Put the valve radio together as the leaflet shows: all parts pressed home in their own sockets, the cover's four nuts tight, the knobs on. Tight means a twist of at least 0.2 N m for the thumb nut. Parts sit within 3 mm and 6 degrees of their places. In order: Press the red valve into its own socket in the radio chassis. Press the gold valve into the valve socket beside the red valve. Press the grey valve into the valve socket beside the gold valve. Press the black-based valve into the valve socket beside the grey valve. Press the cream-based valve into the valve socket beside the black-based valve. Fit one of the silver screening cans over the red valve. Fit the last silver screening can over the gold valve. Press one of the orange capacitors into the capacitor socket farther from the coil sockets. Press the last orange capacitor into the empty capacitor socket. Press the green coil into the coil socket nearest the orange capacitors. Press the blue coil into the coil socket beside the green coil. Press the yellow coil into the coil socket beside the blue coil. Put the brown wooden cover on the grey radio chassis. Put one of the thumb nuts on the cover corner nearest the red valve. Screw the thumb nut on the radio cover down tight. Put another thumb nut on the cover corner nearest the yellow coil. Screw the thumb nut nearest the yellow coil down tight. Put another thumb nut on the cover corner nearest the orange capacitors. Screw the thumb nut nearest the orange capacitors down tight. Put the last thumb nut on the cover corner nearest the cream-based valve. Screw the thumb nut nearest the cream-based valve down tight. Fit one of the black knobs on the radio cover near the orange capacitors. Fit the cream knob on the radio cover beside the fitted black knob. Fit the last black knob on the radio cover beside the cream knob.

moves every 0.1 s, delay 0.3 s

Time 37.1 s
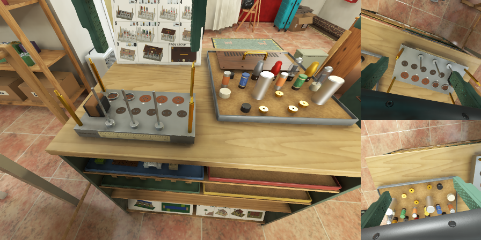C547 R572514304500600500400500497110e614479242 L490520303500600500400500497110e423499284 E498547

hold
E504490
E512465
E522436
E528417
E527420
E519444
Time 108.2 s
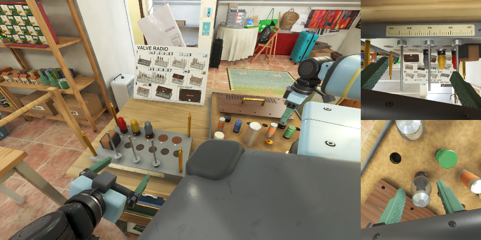C540 R614602374500600500425500433056e625537299 L463591308521545587408480533110e399557205 E445540

R500502500
hold
hold
R500500500500500500494
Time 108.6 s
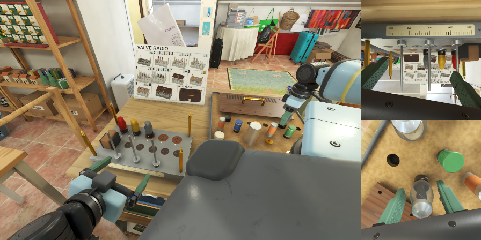C540 R614605374500600500425500433056e625539299 L464590308521545587408480533110e399557205 E445540

hold
R500500500500500500494
R500500500500500500494
R500500500500500500494
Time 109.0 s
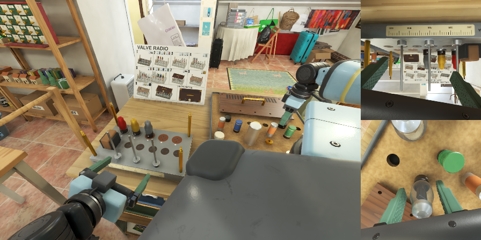C540 R614605374500600500425500433050e625539299 L464590308521545587408480533110e399557205 E445540

R500500500500500500494
R500500500500500500494
R500500500500500500494
hold
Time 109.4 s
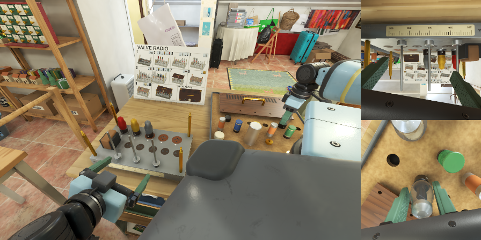C540 R614605374500600500425500433038e625539299 L464591308521545587408480533110e399557205 E445540

R500500500500500500494
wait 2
R500494500
R500489501
R500484500
R500480499
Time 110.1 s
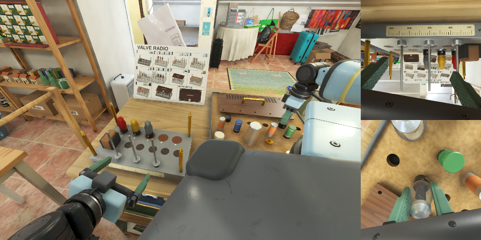C540 R614605374500600500425500433035e625539299 L464591308521545587408480533110e399557205 E445540

R499476499
R499473499
R501469500
R502466500e499493500
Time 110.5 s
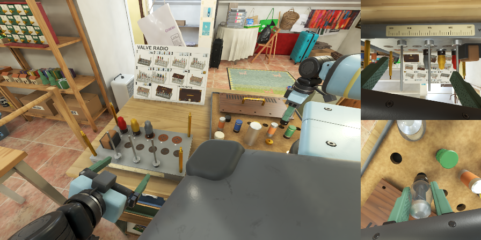C540 R614599374500600500425500433035e625537298 L464590308521545587408480533110e399557205 E445540

R500462499
R497459499
R490458498
R481461498
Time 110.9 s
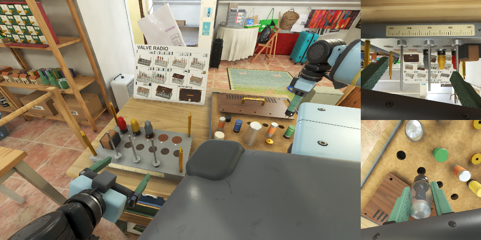C540 R614586374500600500425500433035e625533298 L464591308521545587408480533110e399557205 E445540

R468469499
R457479500500501500500e493483510
R451489499
R448496497
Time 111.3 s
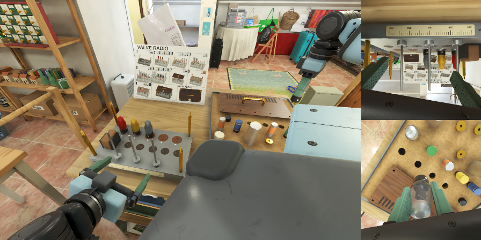C540 R610568374500600500425500433035e623527299 L464590308521545587408480533110e399557205 E445540

R448500496
R449500497
R448501497
R446501497
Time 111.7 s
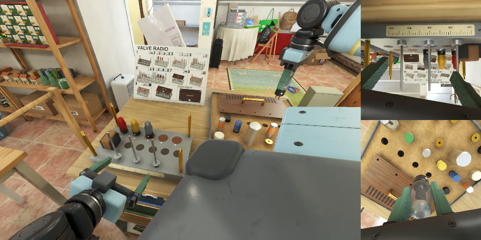C540 R590563373501600500425501434035e620522304 L463591308521545587408480533110e399557205 E445540

R447500497500501500500
R449500497
R448500497
R447499496e474506533
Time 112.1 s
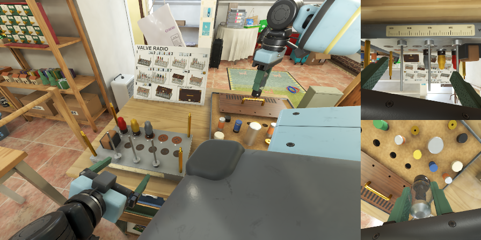C540 R567563372501600500425501434035e615522313 L463591308521545587408480533110e399557205 E445540

R447499495e472504531
R451500493e472504528
R466500494500501501500e480504519
R480500496e488503511
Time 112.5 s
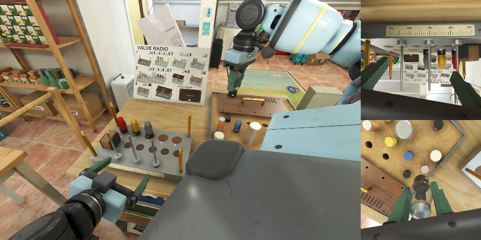C540 R545562370501600501424501435035e606524327 L463591308521545587408480533110e399557205 E445540

R487499497500500501500
R489500497
R489500497
R488500498
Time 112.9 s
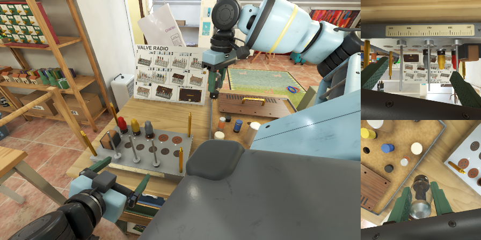C540 R529562368501600500423501436035e597526336 L464591308521545587408480533110e399557205 E445540

R488500498e488513510
R489500497
R485500495
R477498493e490455496
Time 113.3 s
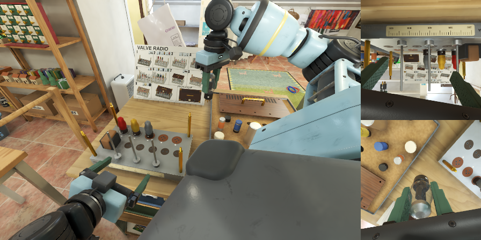C540 R524562367500600500424500435035e592532341 L463591308521545587408480533110e399557205 E445540

R471498491e484446494
R466498490
R459500488500501501500
R454500487e461468503
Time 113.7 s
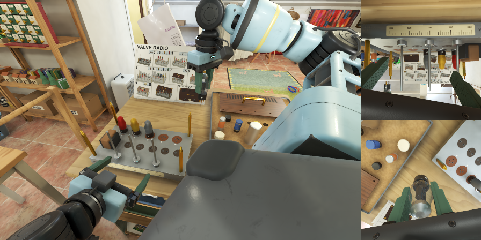C540 R517566370501600500424501435035e588527346 L464594313521545587408480533110e399560210 E445540

R451500486
R454505485
R463517486
R474528491
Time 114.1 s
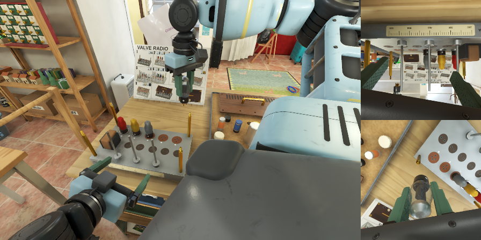C540 R501562360501600501423501436035e575506341 L464591308521545587408480533110e399557205 E445540

R487536497
R496538501
R500535501
R500530501
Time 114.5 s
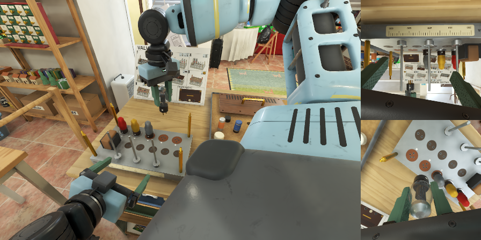C540 R484569354501600501423501436035e559500342 L463591308521545587408480533110e399557205 E445540

R499526500
R499523499
R500519499
R501515500
